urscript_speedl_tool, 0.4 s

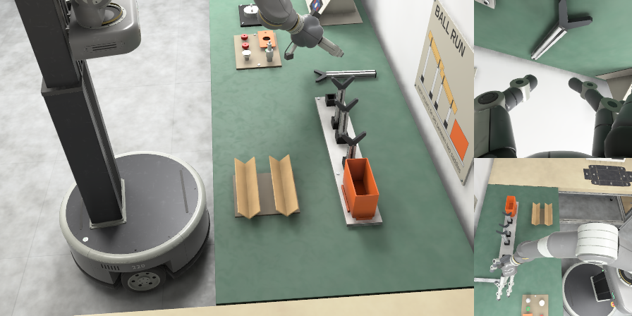R 256 941 1458, 67 67 33, -48 5 88, 51, tips 0 -38 175, 30 124 157, 0 36 178, -30 122 159. Camera 1068, -3 70 72, 100 5 0

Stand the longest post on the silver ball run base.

speedl(in_tool([0.045, 0.020, 0.042, 0.39, -0.22, 0.58]), a=5)
rq_move(170)
set_thumb([0.000, 0.000, 0.000])
set_index([0.000, 0.000, 0.000])
set_middle([0.000, 0.000, 0.000])
set_ring([0.000, 0.000, 0.000])
